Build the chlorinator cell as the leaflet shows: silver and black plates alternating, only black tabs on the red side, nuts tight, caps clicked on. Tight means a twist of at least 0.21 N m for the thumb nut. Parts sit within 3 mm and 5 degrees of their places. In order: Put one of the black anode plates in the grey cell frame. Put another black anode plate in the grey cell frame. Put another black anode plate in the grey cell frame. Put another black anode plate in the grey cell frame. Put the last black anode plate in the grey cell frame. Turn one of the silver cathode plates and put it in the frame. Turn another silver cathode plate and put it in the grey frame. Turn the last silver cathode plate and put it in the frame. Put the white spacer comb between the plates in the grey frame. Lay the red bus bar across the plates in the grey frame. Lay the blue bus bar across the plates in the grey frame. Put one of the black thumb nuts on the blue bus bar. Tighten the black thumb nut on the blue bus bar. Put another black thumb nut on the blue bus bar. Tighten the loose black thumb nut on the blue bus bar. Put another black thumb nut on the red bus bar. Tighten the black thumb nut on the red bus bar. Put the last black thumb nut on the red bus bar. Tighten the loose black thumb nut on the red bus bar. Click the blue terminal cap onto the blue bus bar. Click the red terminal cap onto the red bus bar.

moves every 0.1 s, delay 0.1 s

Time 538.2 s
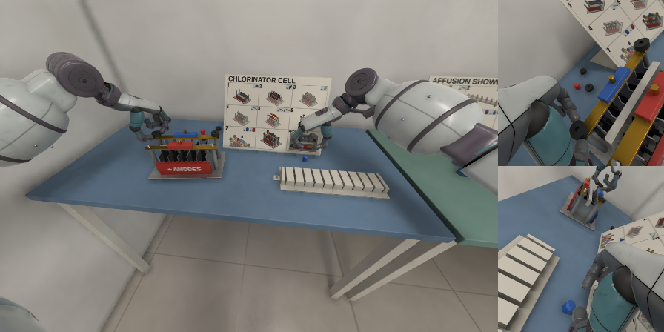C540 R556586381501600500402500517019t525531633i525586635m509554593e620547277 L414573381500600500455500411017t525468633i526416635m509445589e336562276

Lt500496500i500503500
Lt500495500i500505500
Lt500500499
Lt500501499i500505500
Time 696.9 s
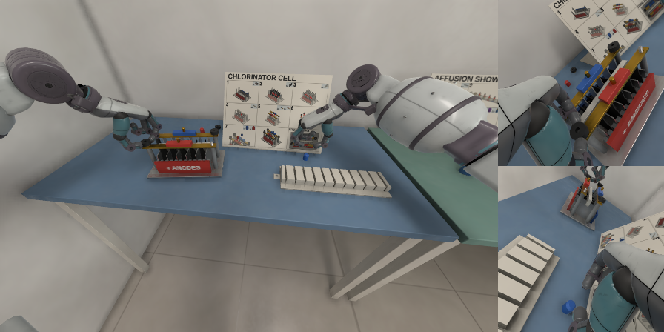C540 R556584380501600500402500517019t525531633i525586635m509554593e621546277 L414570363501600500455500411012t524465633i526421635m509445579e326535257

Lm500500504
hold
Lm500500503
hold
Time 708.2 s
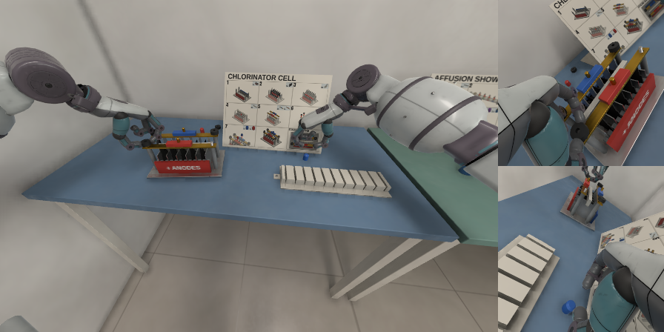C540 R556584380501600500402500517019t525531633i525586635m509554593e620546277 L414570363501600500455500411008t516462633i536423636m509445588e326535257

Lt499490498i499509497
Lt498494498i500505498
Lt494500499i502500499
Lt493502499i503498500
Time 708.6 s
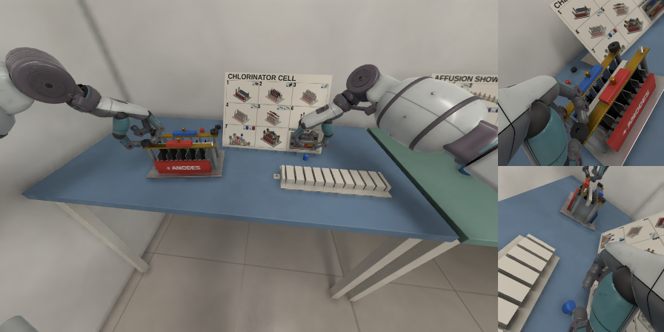C540 R556584380501600500402500517019t525531633i525586635m509554593e620546277 L414570363501600500455500411005t512461634i540426635m509445588e326535257

Lt498504500i501496500
Lt506505500i494493500
Lt513505500i488493500
Lt515504500i486495500
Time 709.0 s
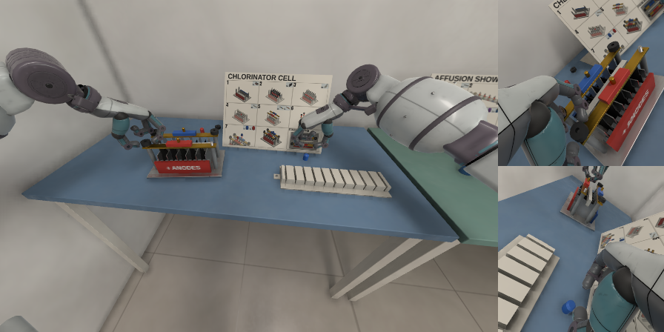C540 R556584380501600500402500517019t525531633i525586635m509554593e620546277 L414570363501600500455500411012t511465633i538420635m509445588e326535257

Lt498500500i502501500
Lt500501500i500499500m500500503
Lt504502500i496498500m500501505
Lt508501500i492498500
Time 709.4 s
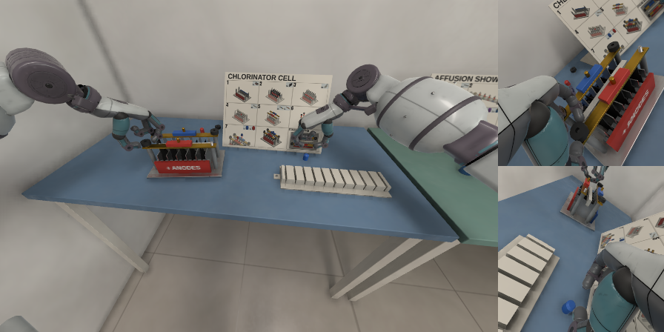C540 R556584380501600500402500517019t525531633i525586635m509554593e620546277 L414570363501600500455500411015t517467633i533417635m509445589e326535257

Lt505501500i495499500
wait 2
Lt500498500i500503500
Lt500495500i500505500
Li500505500
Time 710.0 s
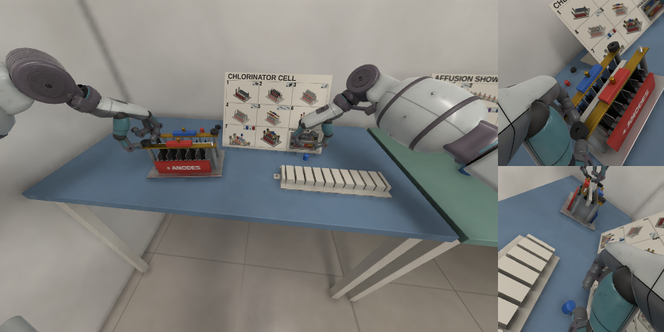C540 R556584380501600500402500517019t525531633i525586635m509554593e620546277 L414570363501600500455500411017t524468633i526416635m509446593e326535257

Lt500501500i500505500
Lt501498498i501504498
Lt501491496i502510495m500500497
Lt502484494i503514493m500501496
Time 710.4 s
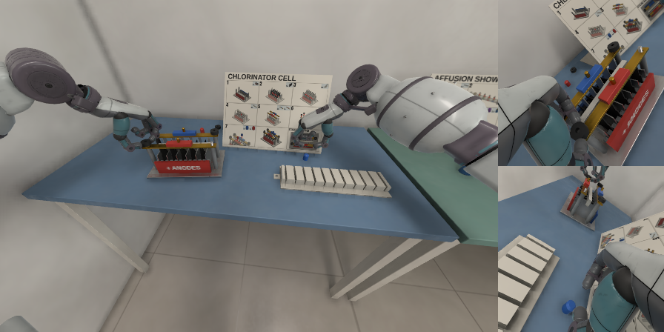C540 R556584380501600500402500517019t525531633i525586635m509554593e620546277 L414570363501600500455500411013t524467633i526420636m509446593e326535257

Lt502484494i503515493
Lt502483494i503516493m500500496
Lm500500496
Lm500500496
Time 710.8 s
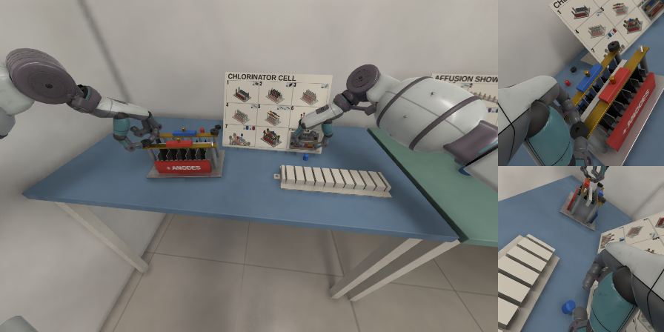C540 R556584380501600500402500517019t525531633i525586635m509554593e621546277 L414570363501600500455500411010t525464633i527421635m509447588e326535257

Lm500500496
hold
Lm500500496
hold
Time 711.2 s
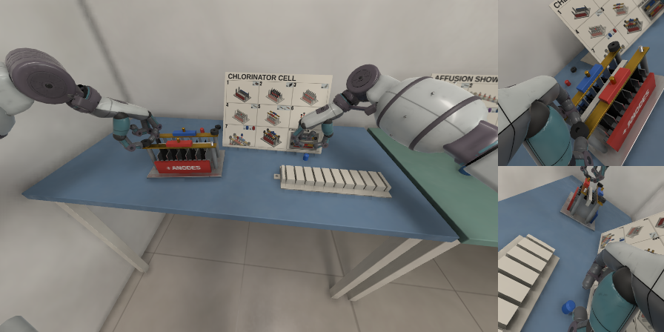C540 R556584380501600500402500517019t525531633i525586635m509554593e621546277 L414570363501600500455500411010t525464633i527421635m509446583e326535257

hold
Lm500498498
hold
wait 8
L501500500500502501500
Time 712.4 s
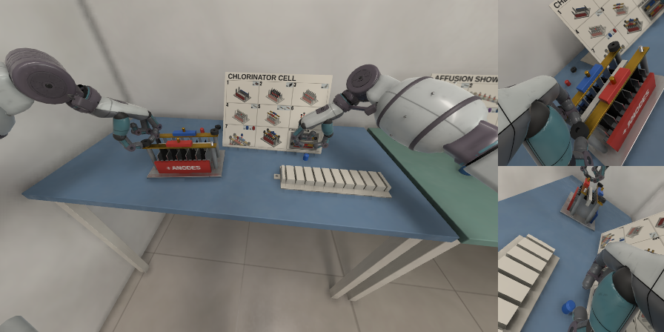C540 R556584380501600500402500517019t525531633i525586635m509554593e621546277 L414570363501600500455500411011t525464633i527421635m509445579e326535257

L501500500500504501500
L501500500500504500500
L501500500500504500500
L501500500500505500500
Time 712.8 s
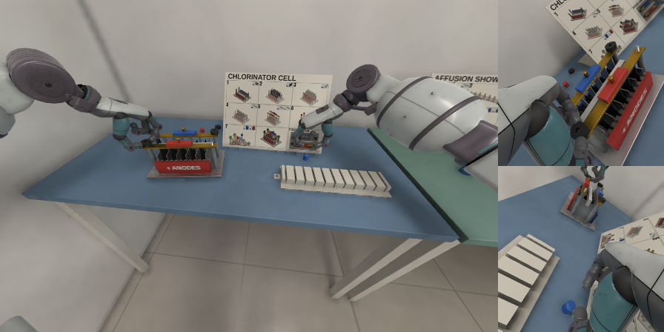C540 R556584380501600500402501517019t525531633i525586635m509554593e621546277 L414570363500600500452500413011t525464633i527421635m509445579e326534257

L501500500500505500500
L501500500500505500500
L501500500500505500500
L501500500500505500500
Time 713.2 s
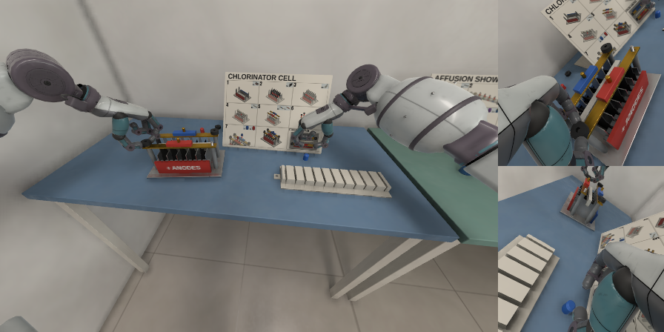C540 R556584380501600500402501517019t525531633i525586635m509554593e621546277 L414570363501600500446500416011t526464633i527421635m509445579e326534257

L501500500500505500500
hold
L502500499500503500500
hold
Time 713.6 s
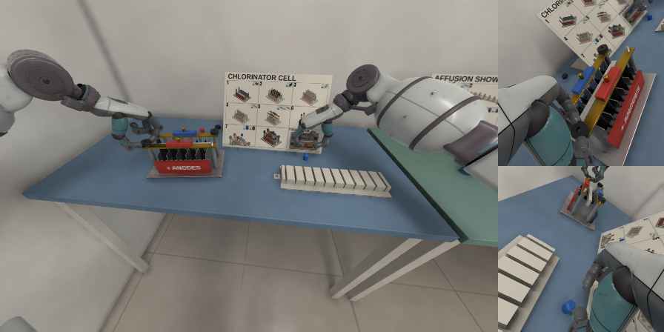C540 R556584380501600500402501517019t525531633i525586635m509554593e621546277 L414570363501600500442501418011t526465633i527421635m509445579e326534257

L502500499500502501500
L502500499500502501500
L502500499500503500500
hold
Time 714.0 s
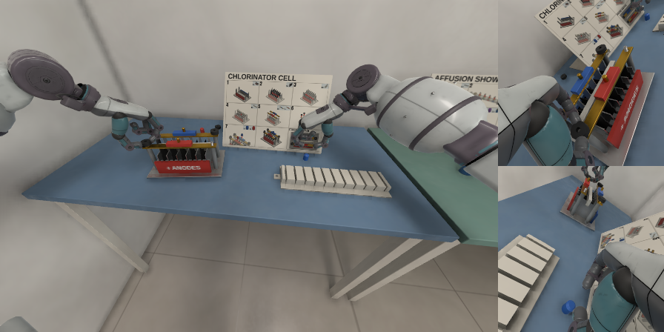C540 R556584380501600500402501517019t525531633i525586635m509554593e621546276 L414570363500600500441500419011t526465633i526421635m509445579e326534257

L502500499500502500500t499483493
L502500499500502501500
L502500499500503501500
hold
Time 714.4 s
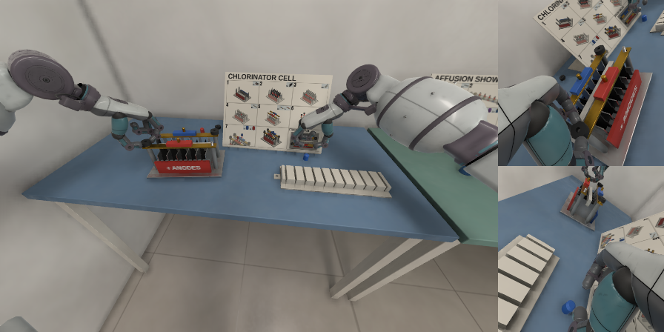C540 R556584380501600500402501517019t525531633i525586635m509554593e621546277 L415570363500600500439500421011t526464633i526421635m509445579e326534257

L501500500500502500500
L501500500500503500500
L502500500500505500500
L502500500500505500500
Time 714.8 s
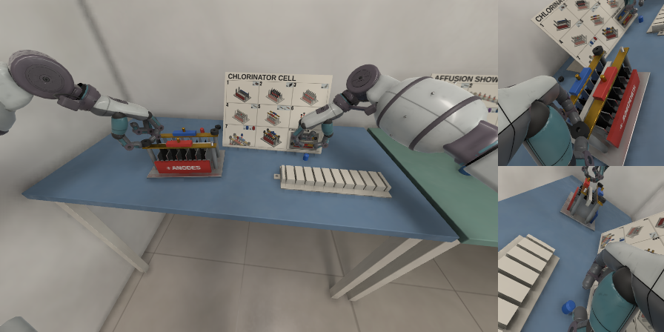C540 R556584380501600500402501517019t525531633i525586635m509554593e621546277 L414570363501600500437500422011t526464633i526421635m509445579e326534257

L501500499500505500500
L502499499500505501500
L502499499500505501500
L502500499500505500500
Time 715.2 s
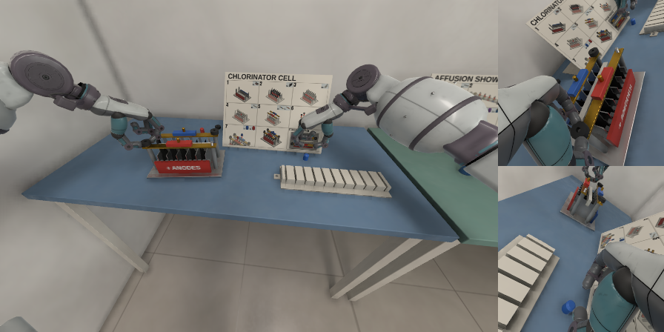C540 R556584380501600500402501517019t525531633i525586635m509554593e621546276 L415570363500600500432500426011t526464633i526421635m509445579e326534258

L502500499500506500500
L502500499500506500500
L502500499499505500500
L502500498499505500500
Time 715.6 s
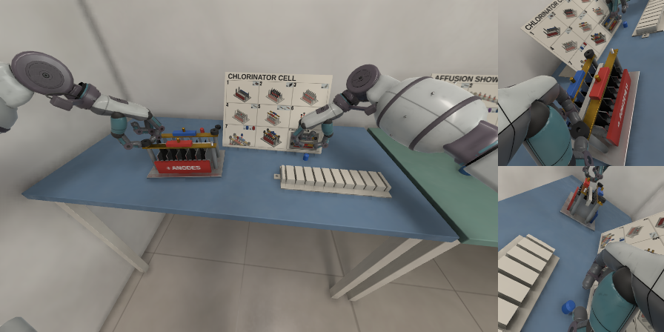C540 R556584380501600500402501517019t525531633i525586635m509554593e621546276 L415570363501600500428501431011t525464633i526421635m509445579e326534258

L502499498500505501500
L502499498500505501500
L502500498500505500500
L502500499500504500500
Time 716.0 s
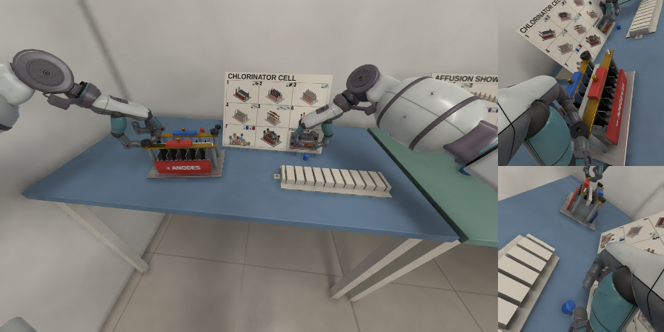C540 R556584380501600500402501517019t525531633i525586635m509554593e621546276 L415570363501600500424500435011t525464633i526421635m509445579e326534259

L502500499500503500500
L501500499500503501500
hold
L501500499500502501500
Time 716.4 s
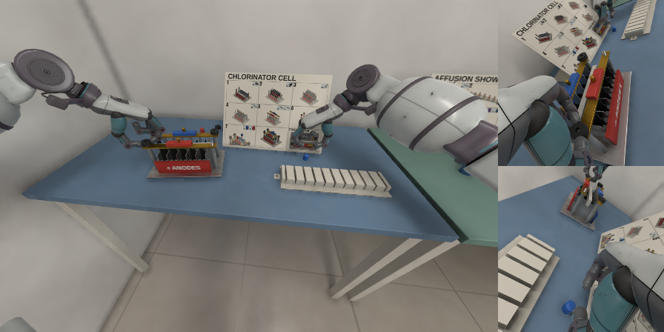C540 R556584380501600500402501517019t525531633i525586635m509554593e621546277 L415570363500600500422500438011t525464633i527421635m509445579e326534260

L501499499500502500500
L501499500500503500500
L501500500500504500500
L501500499500505500500
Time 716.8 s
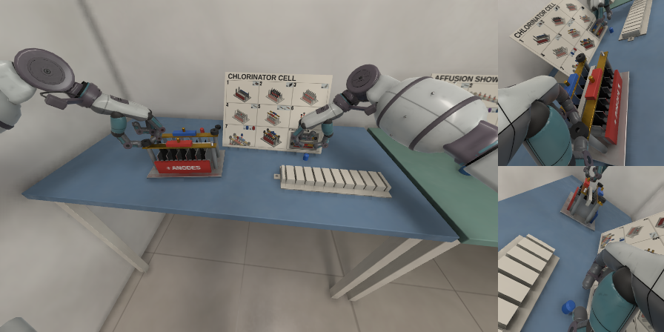C540 R556584380501600500402501517019t525531633i525586635m509554593e621546277 L415570363501600500420500440011t525464633i527421635m509445579e327534260

L501500499500505500500
L501500500500505501500
L500499500500504501500
L500500500500504500500
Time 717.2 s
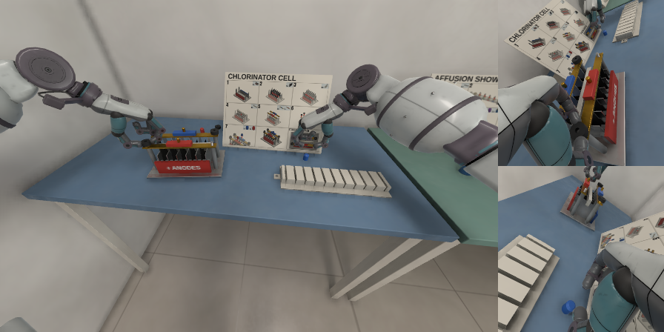C540 R556584380501600500402501517019t525531633i525586635m509554593e621546277 L415570363500600500416500445011t525464633i527422635m509445579e327534261

L500500500500505500500
L500500500499505500500
L501500500499505500500t499485493i503517491
L501500500500504500500
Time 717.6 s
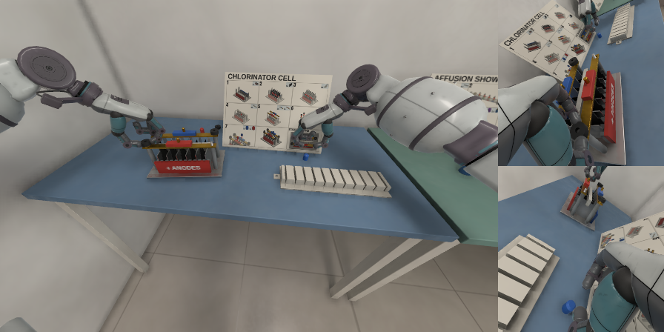C540 R556584380501600500402500517019t525531633i525586635m509554593e621546277 L415570363501600500413500450011t526464633i527421635m509445579e327533262

hold
L500500500500502501500
hold
L500499500500502500500
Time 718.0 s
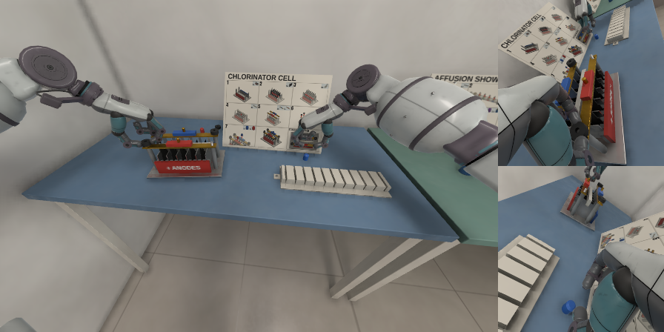C540 R556584380501600500402500517019t525531633i525586635m509554593e621546277 L415570363500600500412500453011t526464633i527422635m509445579e327533263

L500499500500503500500
hold
hold
L501500500500502500500
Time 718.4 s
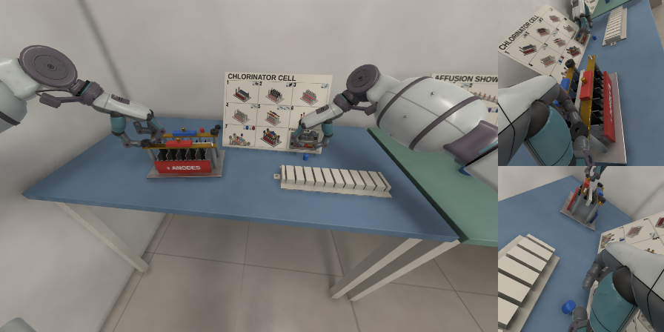C540 R556584380501600500402500517019t525531633i525586635m509554593e620546277 L415570363500600500411500454011t526464633i527422635m509445579e327533263

hold
L500500500500503500500
hold
L501500499499504500500
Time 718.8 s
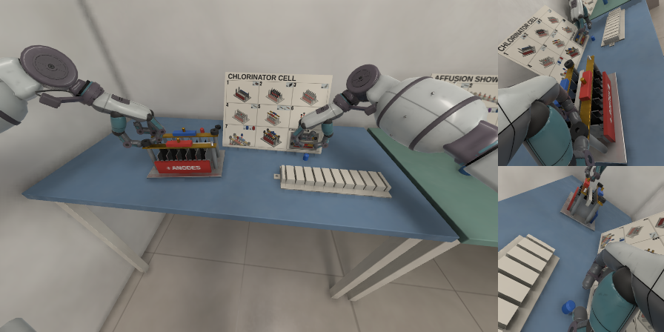C540 R556584380501600500402500517019t525531633i525586635m509554593e620546277 L415570363500600500410500456011t526464633i527422635m509445579e327533263

L501500499499505500500t497484494i503516492
L501500500500505500500
L501499500500505500500
L501500499500505500500
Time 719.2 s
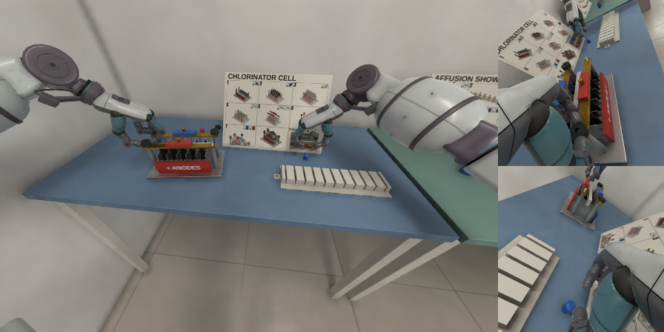C540 R556584380501600500402501517019t525531633i525586635m509554593e621546277 L415570363500600500408500461011t526464633i527422635m509445579e328533264

L501500500500505500500
L500500500500504501500
hold
L500500500500502500500
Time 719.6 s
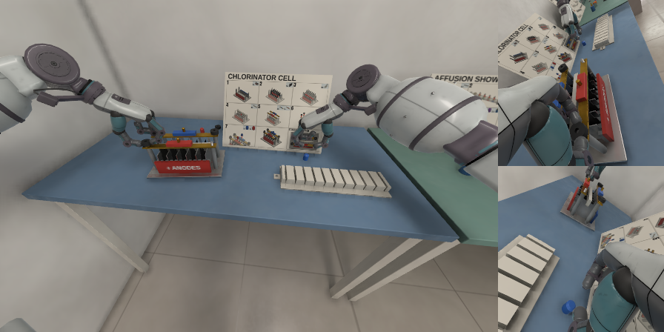C540 R556584380501600500402500517019t525531633i525586635m509554593e621546277 L415570363500600500406500465011t525464633i527422635m509445579e328533265

L500500500500500500500
hold
hold
hold
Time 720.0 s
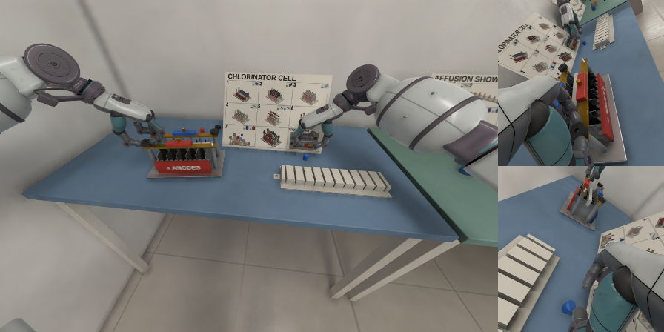C540 R556584380501600500402500517019t525531633i525586635m509554593e620546277 L415570363500600500406500465011t525464633i527421635m509445579e328533265

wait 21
Lt499486494i502514493
Lt499494498i500506498
Lt500501500i500501500
Li500499500
Lt500501500
hold
Lt499502500i500499500
Lt499506500i500493500m500501503
Lt499509501i499491499m500501507
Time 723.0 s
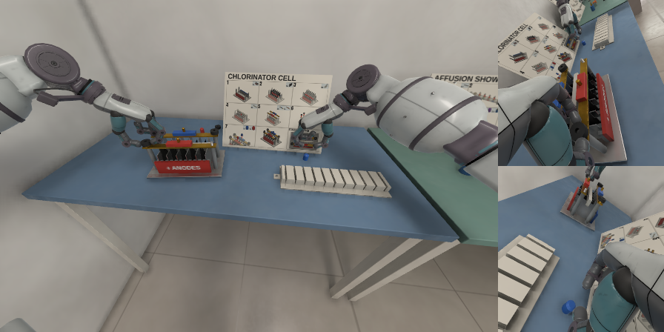C540 R556584380501600500402500517019t525531633i525586635m509554593e620546277 L415570363500600500406500465014t526466633i527419635m509445579e328533266

Lt499505500i498493500m500502509
Lt499501500i498498500m500501509
Lm500500507
hold
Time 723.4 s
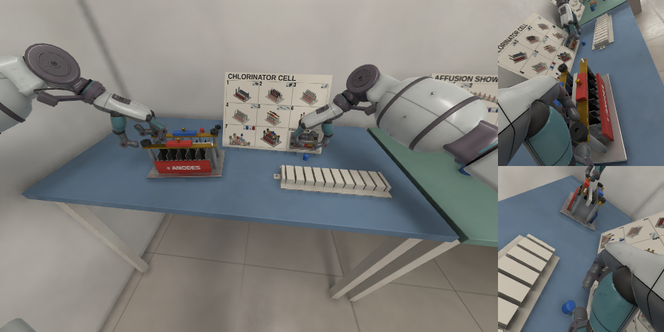C540 R556584380501600500402500517019t525531633i525586635m509554593e620546277 L415570363500600500406500465024t524473634i525411635m509447588e328533266

Lt500499500
hold
L500494500
L501485500
L501475503500499500500
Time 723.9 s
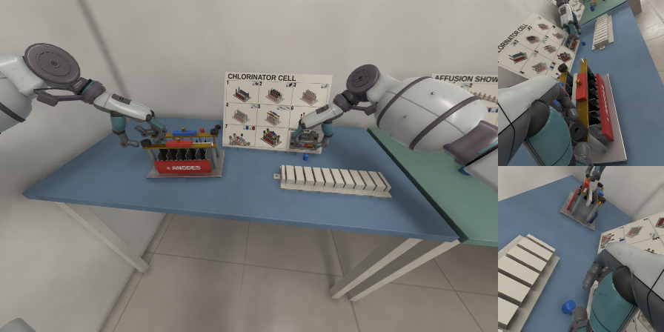C540 R556584380501600500402500517019t525531633i525586635m509554593e621546277 L415569363500600500406500465023t524472634i525412635m509446592e328533266

L502470508500498500500
L506475520500496500500m500500501
L510486531500494500500
L513495537500493500500
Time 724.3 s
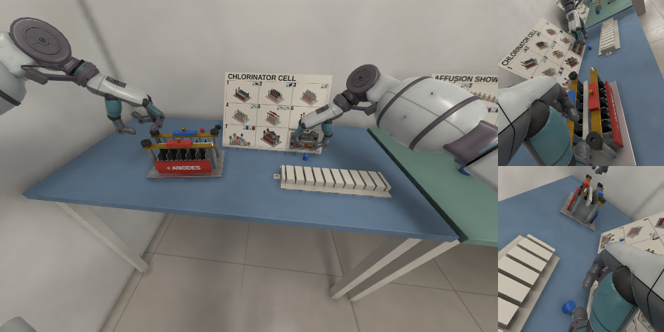C540 R556584380501600500402501517019t525531633i525586635m509554593e621546277 L416559367500600500407500462023t524472634i525412635m509446592e330532271

L514499538500492500500
L514499537500492500500
L513499537501492500500
L512499538501492500500
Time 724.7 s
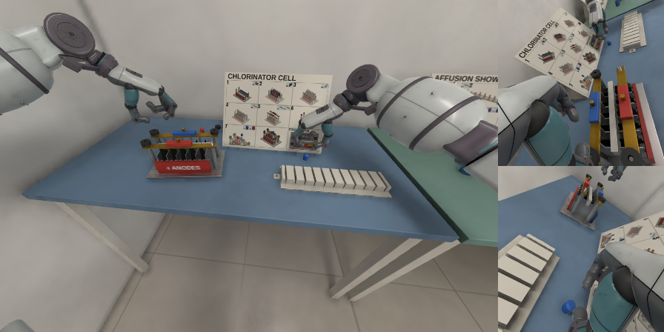C540 R556584380501600500402501517019t525531633i525586635m509554593e620546277 L422557382500600499412500453023t524472634i525412635m509446593e336530283

L512500539501492501500e516494527
L514501538501492501500
L517503537501492500500
L519508535501493500500
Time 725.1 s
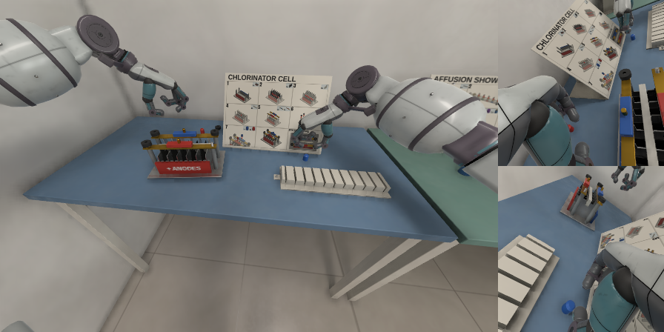C540 R556585380501600501402501517019t525531633i525586635m509554593e620547277 L427558398500600499418500443023t524472634i525412635m509446593e343529295

L521509533502493500500e519496525
L522510532501493501500
L522510531501494501500
L522510531501494500500
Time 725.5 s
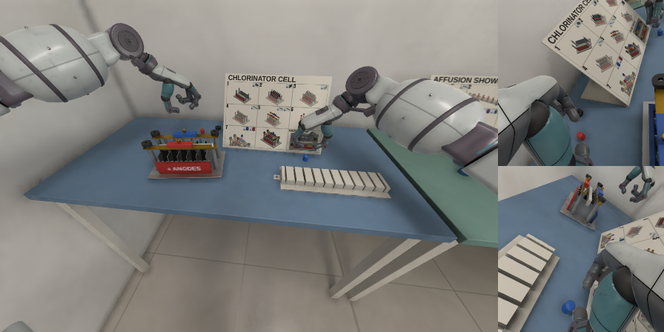C540 R556585380501600500402501517019t525531633i525586635m509554593e620547277 L436561412500600499424500435023t524472634i525412635m509446593e351528306

L522510532502494500500e522497522
Re501503501 L522510532502493500500
L523510532501494500500e526497523
Re501505501 L522514532501494501500
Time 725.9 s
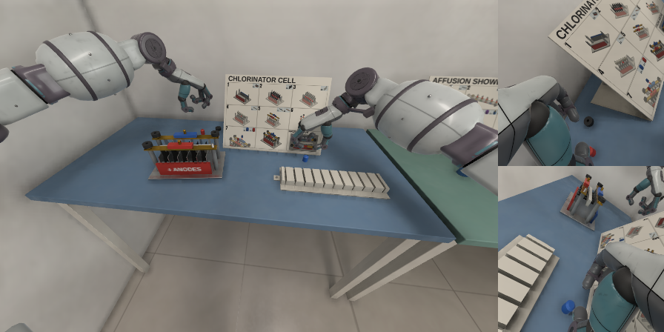C540 R556585381501600501402500517019t525531633i525586635m509554593e620547277 L445565425501600499429500429023t524472634i525412635m509446593e361528317

L522512532502494500500e526495521
L517526524501495501500
L514526520501496500500
L510536514
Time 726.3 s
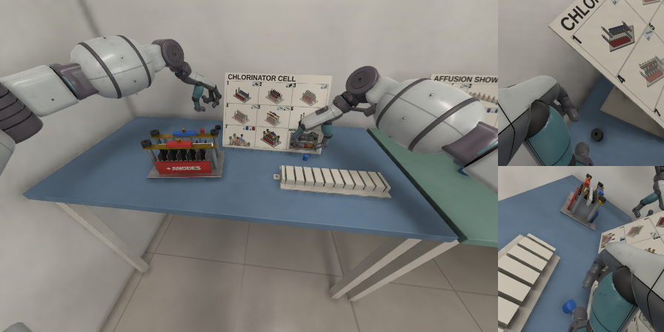C540 R556585380501600501402500517019t525531633i525586635m509554593e620546276 L453570437500600499435500424023t524472634i525412635m509446593e372527325

L509538513501498500500
L508533510501498500500e508509506
L506525506
L502513503
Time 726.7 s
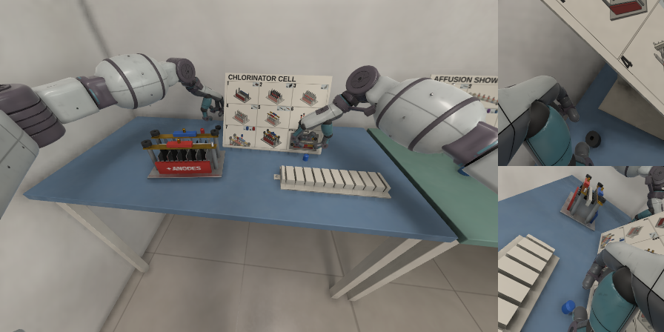C540 R556584380501600500402501517019t525531633i525586635m509554593e620547277 L458584442500600499438499422023t524472634i525412635m509446593e378531329

hold
L500500500
hold
hold
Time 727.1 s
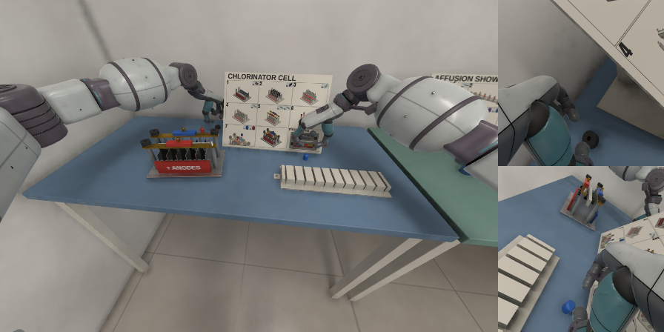C540 R556584380501600500402500517019t525531633i525586635m509554593e621546277 L458587443500600500438500421023t524472634i525412635m509446593e378532329

hold
L500505499
L500510498500499500500
L500513499
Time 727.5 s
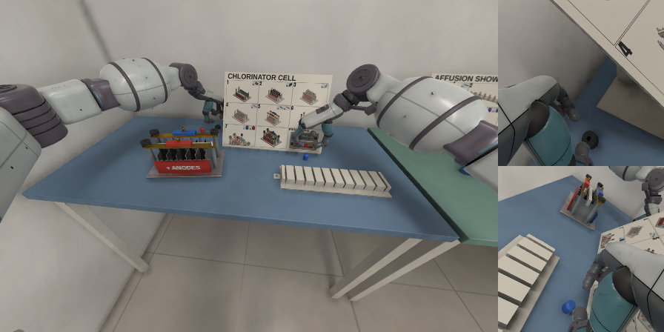C540 R556584380501600500402500517019t525531633i525586635m509554593e620546277 L458587443500600500438500422023t524472634i525412635m509446593e378532329

L500513500
L500513500
L500512500501499500500
L499508500
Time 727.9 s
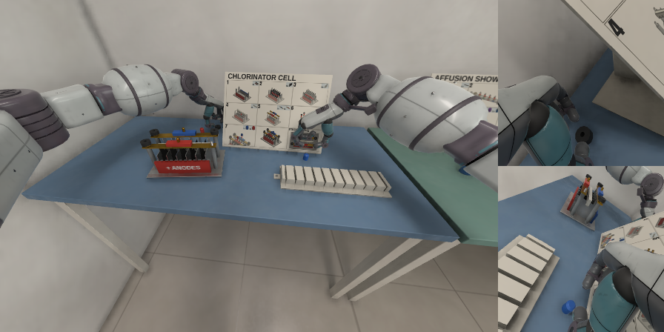C540 R556584380501600500402500517019t525531633i525586635m509554593e620546277 L458593442500600500439500421023t524472634i525412635m509446593e378534329

hold
hold
hold
L500501500
L500502500
